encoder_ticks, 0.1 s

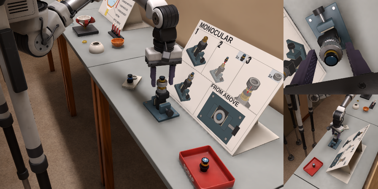R joints -13 112 90 116 70 81 -164, 531 -318 118, 0 0 -100, -88 47 0, 50. Torso joints 622. Base. Camera -81 -909 613, 56 63 -54, 75 -66 1
1905,3322,3068,3370,2844,2968,179,50,622,0,0,2048

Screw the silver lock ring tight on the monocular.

1905,3322,3068,3370,2844,2968,179,10,622,0,0,2048
